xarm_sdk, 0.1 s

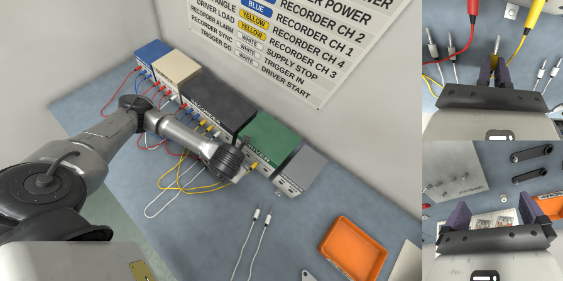R 356 -446 957, 0 0 -100, 0 100 0, 94. L 387 166 887, 21 2 -98, 10 -100 0, 12. Base. Head 50 62. Camera 201 49 1511, 30 36 -88, 77 -64 0
right.set_servo_cartesian([355.6, -445.7, 957.1, -179.9, 0.0, -179.9])
right.set_gripper_position(850)
left.set_servo_cartesian([387.1, 165.6, 886.8, -179.9, -12.1, 5.6])
left.set_gripper_position(109)
base.move(0.0, 0.0, 0.0)
head.move(49.9, 61.9)

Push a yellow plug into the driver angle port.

right.set_servo_cartesian([355.6, -445.8, 957.2, -180.0, 0.0, -179.9])
left.set_servo_cartesian([397.7, 165.9, 878.8, -180.0, -12.3, 5.5])
left.set_gripper_position(1)
base.move(0.0, -0.1, 0.0)
